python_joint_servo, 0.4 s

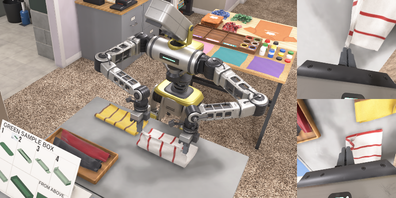R joints 89 8 -96 91 -95 82 -10, 413 45 938, 6 3 -100, -100 -7 -6, 2. L joints 81 69 -88 116 81 -84 -37, 396 296 937, 7 1 -100, -99 -8 -7, 2. Torso joints 433. Base. Camera 1328 688 1952, -67 -44 -59, -58 81 5
right.servo_j([1.551, 0.137, -1.680, 1.591, -1.653, 1.423, -0.181])
right.gripper.move(0.002)
left.servo_j([1.408, 1.205, -1.527, 2.032, 1.416, -1.460, -0.653])
left.gripper.move(0.002)
torso.move(0.433)
base.move(0.000, 0.000, 0.000)

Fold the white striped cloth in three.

right.servo_j([1.549, 0.150, -1.695, 1.747, -1.672, 1.437, -0.021])
right.gripper.move(0.004)
left.servo_j([1.378, 1.293, -1.529, 2.184, 1.392, -1.453, -0.604])
left.gripper.move(0.003)
